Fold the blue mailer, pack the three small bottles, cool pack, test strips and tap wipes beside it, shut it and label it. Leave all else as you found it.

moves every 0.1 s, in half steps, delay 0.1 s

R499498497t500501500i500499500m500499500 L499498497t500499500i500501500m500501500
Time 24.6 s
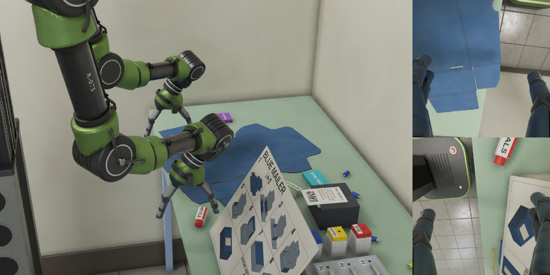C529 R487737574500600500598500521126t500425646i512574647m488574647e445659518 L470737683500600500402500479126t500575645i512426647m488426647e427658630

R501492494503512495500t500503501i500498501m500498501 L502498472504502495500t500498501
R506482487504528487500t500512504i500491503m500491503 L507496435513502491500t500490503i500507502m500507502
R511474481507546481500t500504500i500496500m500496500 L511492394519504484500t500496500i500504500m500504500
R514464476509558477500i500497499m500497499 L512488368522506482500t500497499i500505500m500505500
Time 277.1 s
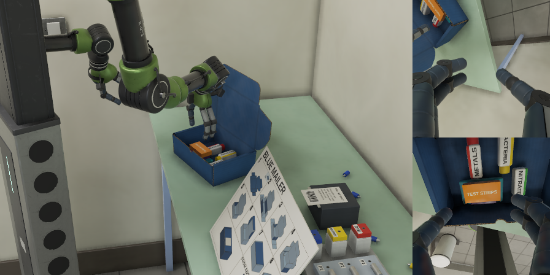C529 R495733681499600501553501415081t500450645i512548647m488549646e460661594 L433716700552584518415548522040t500529645i512472646m488473646e343644649

Re496542494 L500538500e500540500
Re497540496 L500536500e500538500
L501528498e500532500
R498500499 L499518497
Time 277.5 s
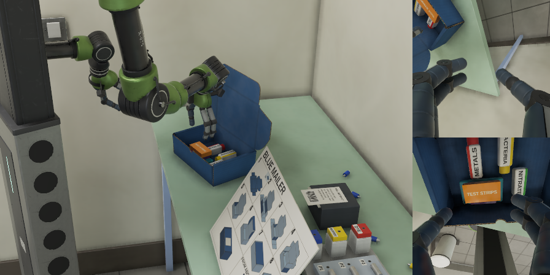C529 R495733681499600501553501415081t500450645i512548647m488549646e459667593 L433722701552584518415548522040t500529645i512472646m488473646e343650649

hold
hold
hold
hold
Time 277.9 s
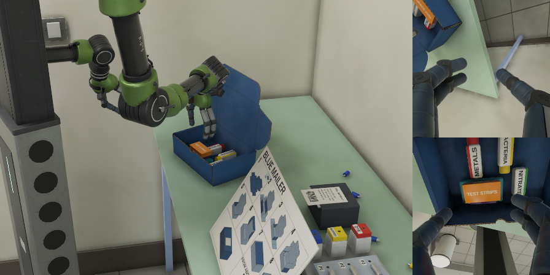C529 R494733681499600501553501415081t500450645i512548647m488549646e459668593 L433723700552584518415548522040t500529645i512472646m488473646e343651649

R526476473506478487500t500502500i500499500m500499500 L534480494495494491500
R555454446512456475500t500507500i500495500m500495500 L571458490490488484500
R580436421517438464500t500504500i500497500m500496500 L605438484486484478500
R591430413520430459500t500506500i500495500m500495500 L619430479483482476500t500499500
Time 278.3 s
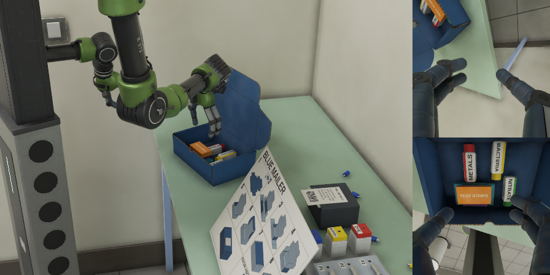C529 R501727675509599507568499426074t500455645i512546647m488546646e458669589 L442718699556581517417554515040t500529645i512472646m488473646e345654654

R594428410520428454500t500505500i500495500m500495500 L627428476483480476500
R596428411519430451500t500506500i500495500m500495500 L631428476483480476500
R598430416516430452500t500505500i500495500m500495500 L634428475482478478500
R599436423514432451500t500505500i500495500m500495500 L636428476482478478500
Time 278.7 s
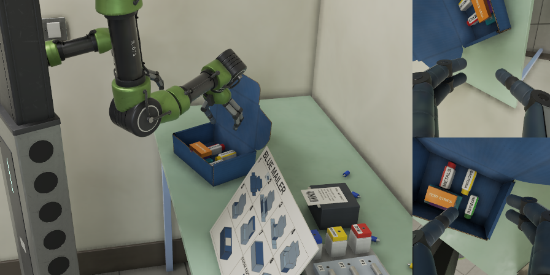C529 R518716661527593525589485457063t500461645i512540647m488540646e454670583 L463707696564574517424565500039t500529645i512472646m488473646e357662664

R600446435513434455500t500505500i500495500m500495500 L636430476481478480500
R600460448512436457500t500505500i500495500m500495500 L637434479481478480500
R596480466508438464500t500505500i500495500m500495500 L635438483481476484500
R591500481506440469500t500505500i500495500m500495500 L631444485480476486500
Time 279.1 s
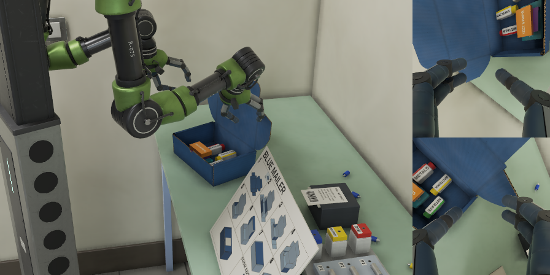C529 R532709654536583542593468485053t500466645i512536647m488535647e455670583 L482697693569570518432572486039t500529645i512472646m488473646e371667670

R580516496504444478500t500504500i500495500m500495500 L629452491481476489500
R564524504504448482500t500504500i500495500m500495500 L627460494482474491500
R541522506505458489500i500495500m500495500 L623470499481474493500
R521514503506470492500t500507499i500495499m500495499 L619478502481474498500
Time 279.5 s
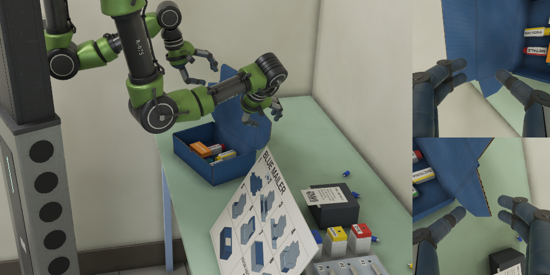C529 R546712653530577556588455515041t500471645i512529647m488529647e467668588 L506689692570568522440573467039t500529645i512472646m488473646e397670675

R506506501505480494500t500501500i500498500m500498500 L611488504481474502500i500501500
R500500500504488495500t500506499i500495499m500495499 L599492507482476505500
R498498499t500498501i500500501m500500501 L568496506
R498498499 L536496504493490501500
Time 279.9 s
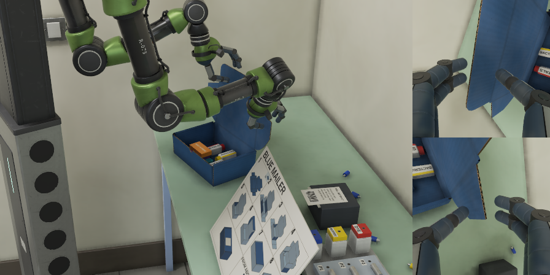C529 R547713654526575561586453521033t500475645i512525646m488525646e468668588 L523688693566571524444568453039t500529645i512473646m488473646e415667677

L510498503497496501500
Ri500501500m500501500
Rt500499500
hold
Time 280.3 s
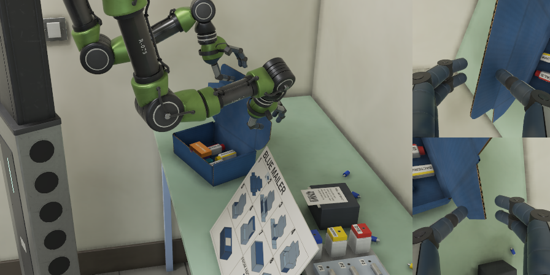C529 R547712654526575561585453521037t500472646i512527647m488527647e468668588 L524688693565572525445567451039t500529645i512473646m488473646e417667677

hold
R492512507497498505500t500504500i500495500m500495500 L499512497498500504500t500496500i500504500m500504500
R488524512494498508500t500505500i500494500 L499524497497500505500t500495500m500505500
R488524512t500505500m500495500 L499524497497498505500i500504500
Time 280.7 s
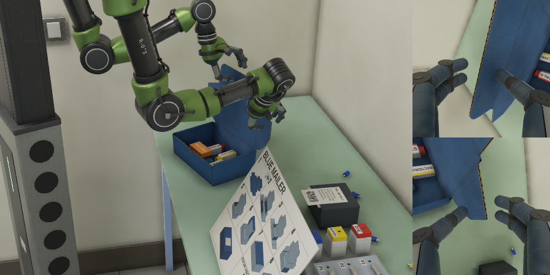C529 R546714654524576560586455522032t500475646i512524647m488524647e469668588 L525690693564573524444566450033t500526645i512476646m488475646e417667677

R489516508t500505500i500494500m500495500 L498516499t500495500i500504500m500505500
R494506504t500505500i500494500m500495500 Lt500495500i500504500m500505500
Rt500505500i500494500m500495500 L496502498i500504500
Rt500505500i500494500m500494500 L496500498502500501500t500495500i500504500m500505500
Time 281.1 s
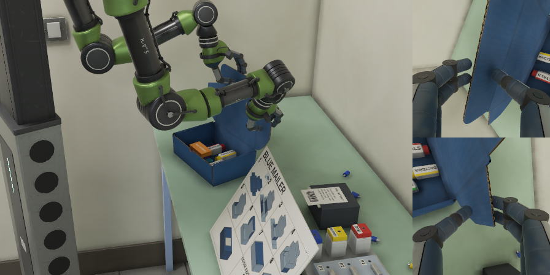C529 R545716655523577559587456523020t500481646i512517647m488518647e470667589 L525692693563574524443565449023t500520645i512480646m488481646e418667677

Rt500505500i500494500m500494500 L495500496504502500500t500496500i500504500m500505500
Rt500505500i500494500m500494500 L485500490507504499500t500495500i500504500
Rt500505500i500494500m500494500 L470502483512506494500t500495500i500504500m500505500
Rt500505500i500494500m500494500 L458506476516508490500t500495500i500504500m500505500
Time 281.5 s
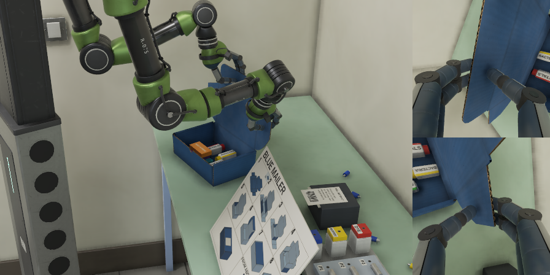C529 R545716655523577559587456523007t500487646i512511647m488512647e470667589 L523692692564573526443567453013t500515645i512484646m488485647e415667677

Rt500503500i500494500m500494500 L452512470519508483500t500495500i500504500m500505500
Rt500499500m500494500 L452524470525508476500t500495500i500499500m500499500
Rt500510495i500493496m500492496 L455536474529508472500t500495500i500499500m500498500
Rt500521489i500487492m500486492 L460548477533508469500t500495500
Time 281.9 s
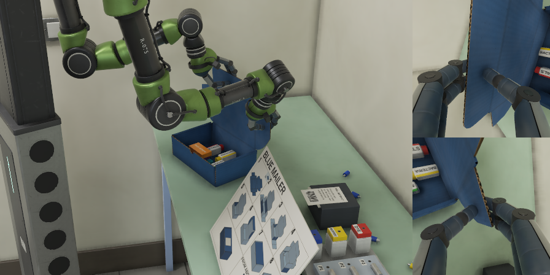C529 R545716655523577559587456523002t500487646i512505647m488507648e470667589 L516695688572562531449578464007t500509645i512483647m488486647e401669674

Rt500528483i500482489m500481488 L465558481533508467500t500497498i500507498m500506498
Rt500526485i500484491 L476564486535508468500t500489493i500517494m500516494
Rm500481490 L486568493534506472500t500482488i500525489m500523490
Rt500524487 L497568501530504474500t500482489i500526489m500521491
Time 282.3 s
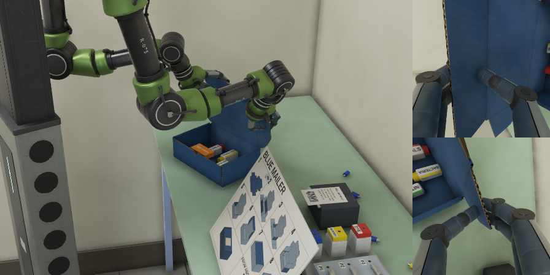C529 R545717655523578559587456524000t500490644i512503645m488507646e470667589 L513703685583541538463591482000t500500640i512483647m488488646e387670675

L502570505525504481500t500488494i500527488m500522490
L504564506520502485500t500489494i500525490m500522490
L501554507513502491500t500495497i500521492m500519492
L498540504t500501501i500510498m500509498
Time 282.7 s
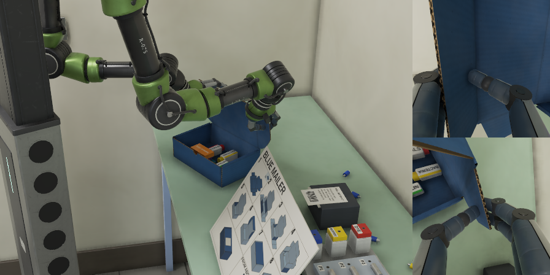C529 R545717655523578559587456524000t500490644i512504645m488507646e470667589 L514708685588525541475597494000t500490634i512477648m488481648e384669675

L495528502500500504500t500506503i500504499m500504499
L489512499493498510500t500508503i500503499m500504499
L482492496488498512500t500505501i500507498m500507498
L469466490481500516500t500503501i500507498m500508498
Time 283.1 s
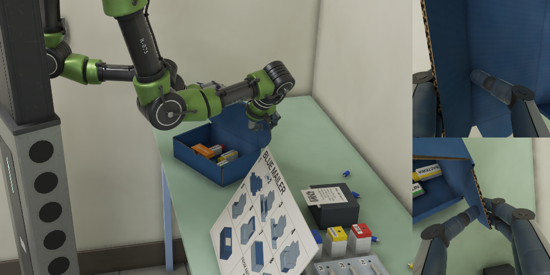C529 R545717656523577559587456524000t500490644i512503645m488507646e470667589 L513709685587527541473596493006t500497637i512471649m488475649e383669675

L459440485476500517500t500509502i500504498m500504497
Rm500480489 L452414484473500518500t500523507i500494498m500493498
L450400489471502519500t500517506i500500498m500499498
R496500498500502500500 L448404506472502522500t500520505i500494498m500493499
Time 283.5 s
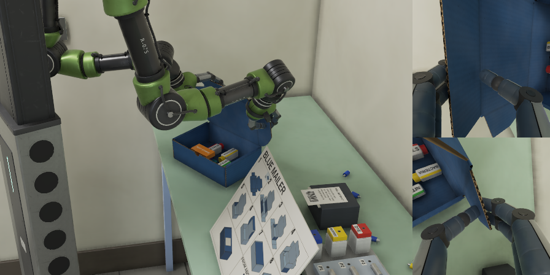C529 R545716656523577559587456524000t500491644i512504645m488507646e470667589 L506698683583541537464591480024t500514643i512471647m488476647e380669676

L444422524471500524500i500497499m500498500
L440448542473498525500t500512501i500494499m500495500
Rt500522488i500481490m500480489 L439470557474498523500t500508501i500497500m500496500
L445490569474498523500i500501501
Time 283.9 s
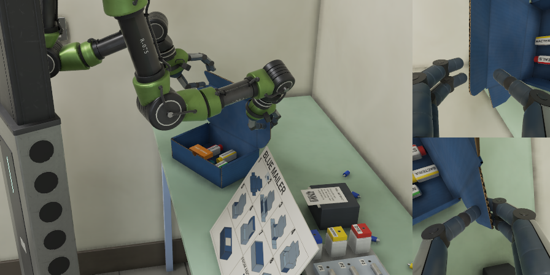C529 R545716656523577559587456523000t500492644i512505646m488507646e470667589 L497689688577557529453581466042t500528645i512467646m488472646e379669673

L454508578474496521500t500504501m500497500
L468522585474494517500
R498500499 L484534588474494512500t500503500i500501500m500498500
L499544590472496507500i500499500
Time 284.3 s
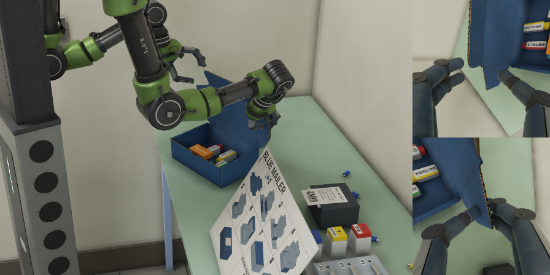C529 R545716656523577559587456523000t500491644i512505646m488507646e470667589 L491692701570568521446570454046t500532646i512469647m488469646e384669671

L512552590471496504500t500502500i500498500m500498500
L526558590472498502500
L535560585471498501500t500502500i500498500m500498500
L541560582471500501500
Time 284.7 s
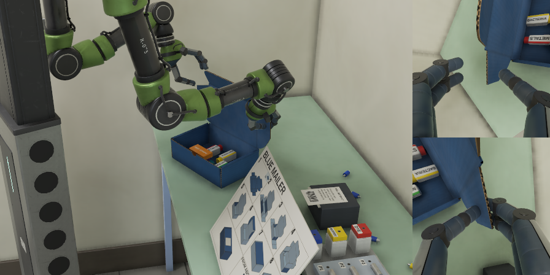C529 R545716656523577559587456523000t500491644i512505646m488507646e470667589 L495701715569572510445561443050t500534646i512467647m488467646e394670675

L542556574471500501500
L530540552479500501500
hold
hold
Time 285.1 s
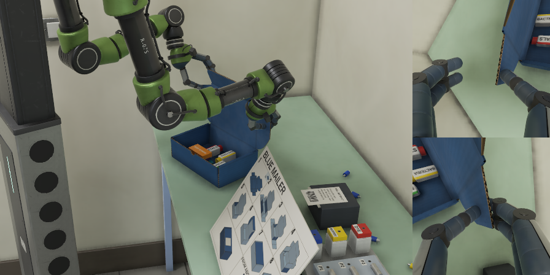C529 R545716656523578559587457523000t500492644i512506646m488507646e470667589 L500709725568573500444552435052t500535646i512466647m488467646e404669682

Rt500521489i500479489
hold
hold
hold
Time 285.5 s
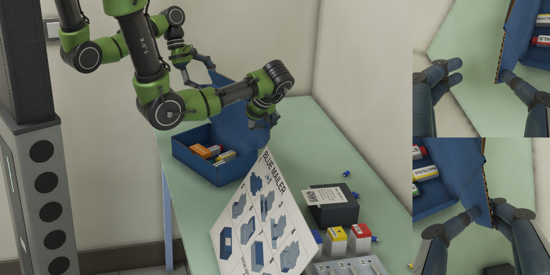C529 R545716656523577559587456523000t500492644i512506646m488507646e470667589 L500709725568573501445552435052t500535646i512466647m488467646e404669683

hold
L499500497
hold
hold
hold
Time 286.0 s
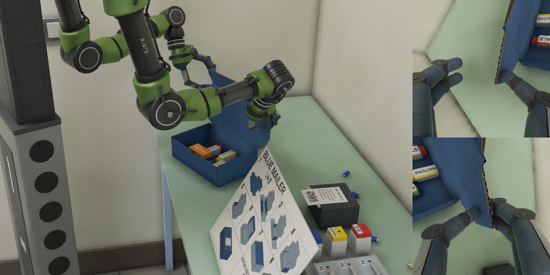C529 R545716656523577559587456523000t500491644i512505646m488507646e470667589 L501709725568573501445552435052t500535646i512466647m488467646e404669683

hold
R501498498502492496500 L486514482494498504500t500499500i500501500
R503498499503484493500i500479488m500480489 L478528467489496508500t500493499i500506499m500505500
R503498499504480491500 L481540462489494508500t500497500i500504500m500503500
R501498498504482491500 L493540468494494508500t500495500i500505500m500505500
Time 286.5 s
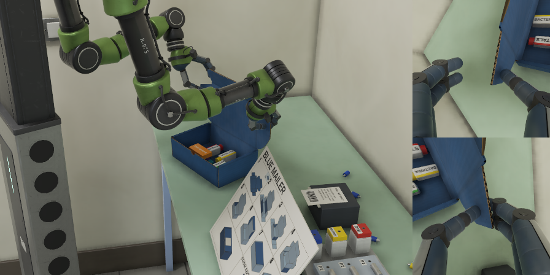C529 R545716656522577560586455526000t500491644i512505646m488507646e470667589 L499711723567574499444550434049t500534645i512468647m488467646e403669682

R499498497503488493500 L501530480t500496500i500504500m500505500
Lt500495500i500505500
L500506496500498500500t500495500i500505500m500504500
R498498499501502498500 L499500497500496500500t500495500i500505500m500504500
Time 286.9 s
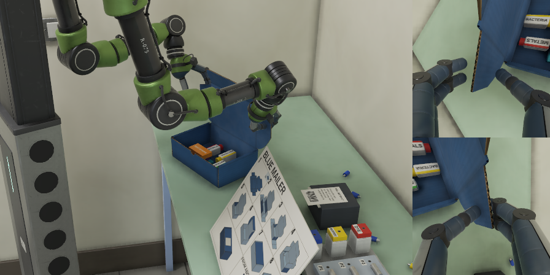C529 R546716656520575563581452532000t500491644i512506646m488507646e471667589 L499716719564577499444546431036t500527645i512474646m488473646e402669680

R498498499498508499500t500520490i500478487 L499498497502490501500t500495500i500505500m500504500
R496498498497518501500 L497498496502480501500t500495500i500505500m500504500
R489498495496534503500 L492500489502464501500t500495500i500505500m500504500
R479498492498550504500 L486500482500450500500t500496500i500505500m500504500
